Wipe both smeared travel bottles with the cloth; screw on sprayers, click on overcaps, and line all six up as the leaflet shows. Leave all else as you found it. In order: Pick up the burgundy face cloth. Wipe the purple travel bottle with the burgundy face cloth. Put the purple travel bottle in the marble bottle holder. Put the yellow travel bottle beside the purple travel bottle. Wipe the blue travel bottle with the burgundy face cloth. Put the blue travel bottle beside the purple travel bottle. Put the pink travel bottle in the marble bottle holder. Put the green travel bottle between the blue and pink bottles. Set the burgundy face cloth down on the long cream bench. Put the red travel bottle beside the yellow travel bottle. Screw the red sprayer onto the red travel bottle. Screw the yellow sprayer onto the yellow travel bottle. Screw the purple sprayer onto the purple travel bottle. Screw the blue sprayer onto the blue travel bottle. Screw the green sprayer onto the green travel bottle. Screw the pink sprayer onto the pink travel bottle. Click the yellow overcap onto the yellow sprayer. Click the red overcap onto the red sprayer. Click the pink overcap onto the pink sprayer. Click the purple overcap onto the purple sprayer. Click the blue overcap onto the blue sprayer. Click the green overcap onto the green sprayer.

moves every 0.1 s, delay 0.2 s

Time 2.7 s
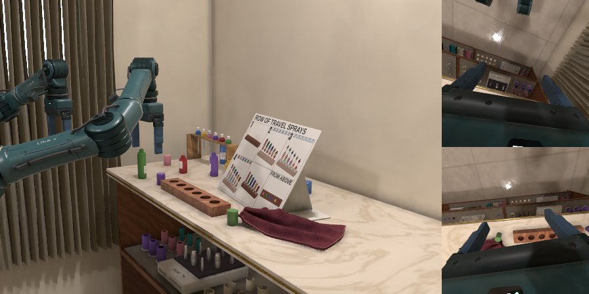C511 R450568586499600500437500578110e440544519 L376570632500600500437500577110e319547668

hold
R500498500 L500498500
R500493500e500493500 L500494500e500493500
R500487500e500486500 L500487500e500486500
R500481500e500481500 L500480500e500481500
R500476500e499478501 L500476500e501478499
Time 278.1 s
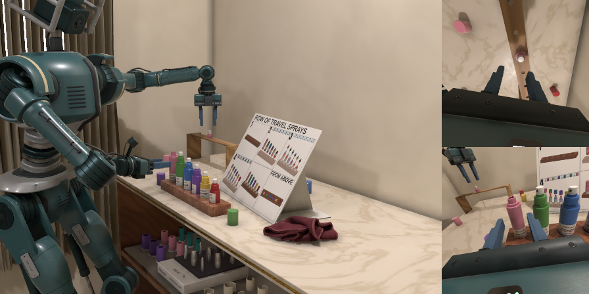C511 R452597671577509564564500423045e420576563 L486580769499600499598501518044e411532768

hold
hold
R506500505 L500514500
R512500510 L500527499
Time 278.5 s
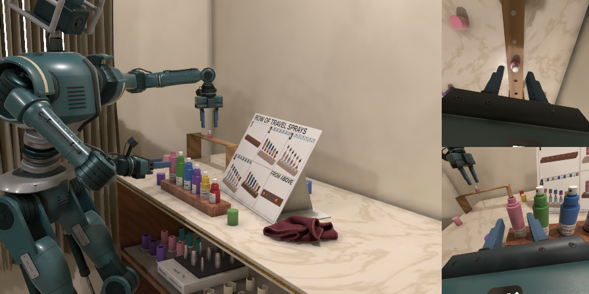C511 R452597671577509564564500423045e420576563 L487582772500600500596500529044e412533767

R515500513 L500529499
R515500512 L501522500500500500460
R515500512 L501512500500500500460
R514499511 L500504500500500500460
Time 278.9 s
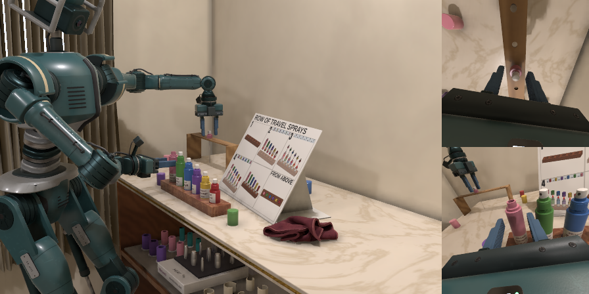C511 R457597675577509564564500423045e421576566 L487591772500600500596500529044e412533767

R509500507
hold
hold
R500500500500500500460
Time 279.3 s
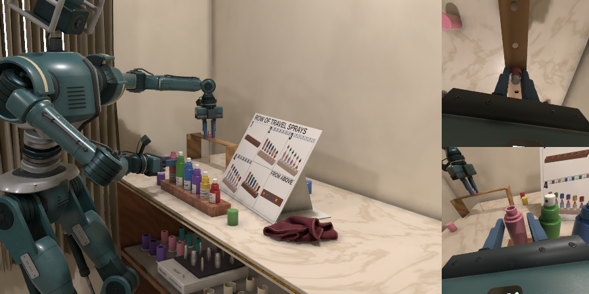C511 R462596679577509564564500423045e423575570 L487593772499600500596501529022e412532767

R500500500500500500460
R500500500500500500460
hold
hold
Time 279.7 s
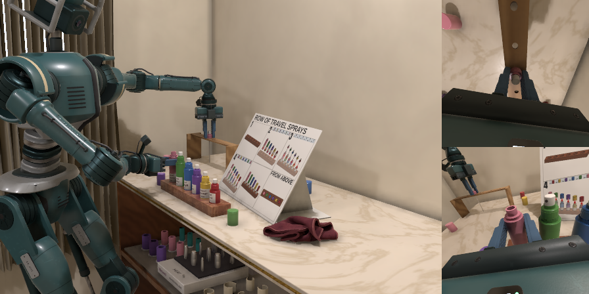C511 R462596679577509564564500423033e423575570 L487593772499600500596501529022e412532767

hold
L501482500
L501462501
L500443500
L499435499500499500500
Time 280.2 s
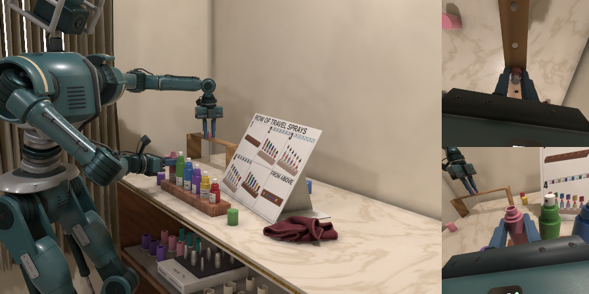C511 R462596679577509564564500423032e423575570 L487591772500600500596500529022e412532767

L502432496500490501500
L506435490499480501500
L517451472499471501500
L528470455499464501500
